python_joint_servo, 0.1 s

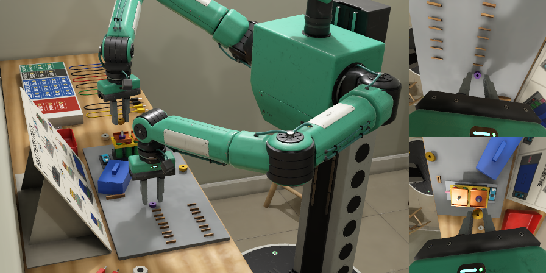R joints -47 134 44 113 112 -69 -36, 531 -273 985, 0 0 -100, 100 -6 0, 23. L joints 89 16 -95 89 -91 85 -35, 592 -3 885, 0 0 -100, 95 -31 0, 28. Torso joints 576. Camera 1294 1138 1767, -53 -71 -46, -81 59 3
right.servo_j([-0.828, 2.336, 0.768, 1.965, 1.963, -1.209, -0.624])
right.gripper.move(0.023)
left.servo_j([1.559, 0.286, -1.658, 1.553, -1.583, 1.479, -0.615])
left.gripper.move(0.028)
torso.move(0.576)

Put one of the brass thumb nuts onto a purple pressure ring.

right.servo_j([-0.854, 2.380, 0.790, 1.947, 1.972, -1.190, -0.599])
right.gripper.move(0.018)
left.servo_j([1.559, 0.285, -1.658, 1.554, -1.584, 1.479, -0.614])
